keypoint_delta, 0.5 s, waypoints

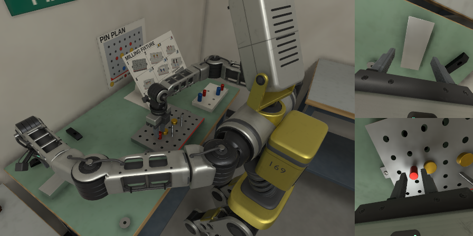R -62 675 646, -1 100 0, 54 0 84, 33. L -419 664 441, 0 100 0, -90 0 44, 83. Base. Camera 740, 2 67 74, 100 -2 0

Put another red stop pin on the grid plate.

R539460560500500496504500504 L500500499 B500500500
